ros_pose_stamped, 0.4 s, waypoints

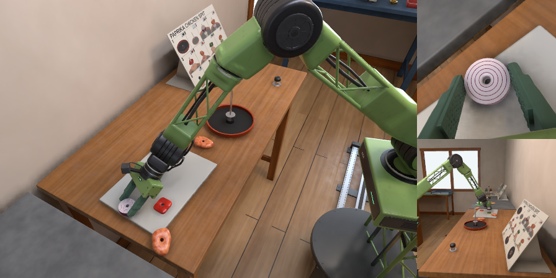R 967 374 27, 50 50 -71, 71 -71 0, 55. Base. Camera 599 825 815, 16 -71 -69, -98 -21 -1
pose: {position: {x: 0.9670, y: 0.3741, z: 0.0268}, orientation: {x: -0.854, y: -0.354, z: -0.353, w: 0.146}}
gripper: {position: 0.0550}
base: {forward: 0.0000, left: 0.0000, turn_left: 0.000}

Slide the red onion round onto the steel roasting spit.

pose: {position: {x: 0.9637, y: 0.3678, z: 0.0622}, orientation: {x: -0.854, y: -0.354, z: -0.353, w: 0.146}}
gripper: {position: 0.0501}
base: {forward: 0.0000, left: -0.0001, turn_left: 0.000}
